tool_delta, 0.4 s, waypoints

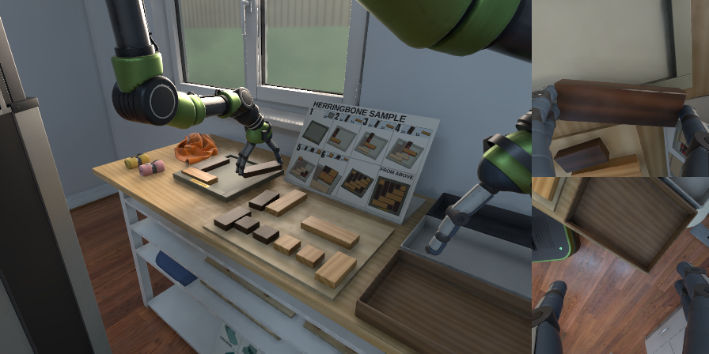R 296 260 344, 0 100 0, 100 0 -6, 126, tips 0 -75 146, 12 74 147, -12 74 147. L -22 424 1013, 1 100 0, 88 -2 47, 126, tips 0 79 143, 12 -78 144, -12 -78 145. Base. Camera 1269, 0 42 91, 100 1 0

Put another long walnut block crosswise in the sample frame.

R500500500 L598472498500501468499t500487505i500510504m500513505 B500500500
